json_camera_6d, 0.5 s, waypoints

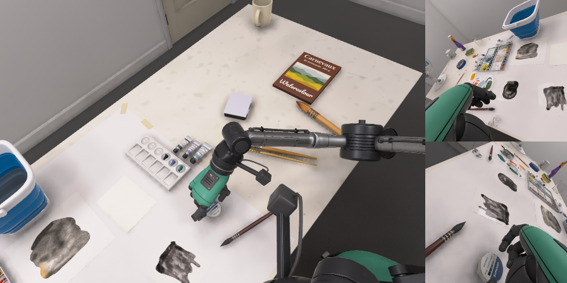R 0 175 749, 7 58 81, -74 58 -35, 29, tips 16 17 107, 16 78 108, 6 45 64, -9 41 58, -21 41 53. L 3 232 379, 9 56 82, 100 -9 -5, 96, tips 15 12 123, 21 -106 124, 4 -106 125, -13 -107 122, -28 -104 102. Camera 737, -9 -56 -82
{"right": {"position": [0.000, 0.175, 0.749], "rotation": [0.672, 0.571, -0.472, -0.737, 0.579, -0.348], "gripper": 0.029, "thumb": [0.016, 0.017, 0.107], "index": [0.016, 0.078, 0.108], "middle": [0.006, 0.045, 0.064], "ring": [-0.009, 0.041, 0.058], "little": [-0.021, 0.041, 0.053]}, "left": {"position": [0.003, 0.232, 0.379], "rotation": [-0.044, -0.824, 0.565, 0.995, -0.085, -0.047], "gripper": 0.096, "thumb": [0.015, 0.012, 0.123], "index": [0.021, -0.106, 0.124], "middle": [0.004, -0.106, 0.125], "ring": [-0.013, -0.107, 0.122], "little": [-0.028, -0.104, 0.102]}}

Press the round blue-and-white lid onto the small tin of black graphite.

{"right": {"position": [-0.004, 0.096, 0.698], "rotation": [0.678, 0.565, -0.471, -0.730, 0.589, -0.346], "gripper": 0.043, "thumb": [0.015, 0.007, 0.120], "index": [0.015, 0.087, 0.120], "middle": [0.006, 0.044, 0.073], "ring": [-0.010, 0.040, 0.063], "little": [-0.021, 0.038, 0.057]}, "left": {"position": [0.003, 0.231, 0.379], "rotation": [-0.044, -0.824, 0.565, 0.995, -0.085, -0.046], "gripper": 0.096, "thumb": [0.015, 0.012, 0.123], "index": [0.021, -0.106, 0.124], "middle": [0.004, -0.106, 0.125], "ring": [-0.013, -0.107, 0.122], "little": [-0.028, -0.104, 0.102]}}
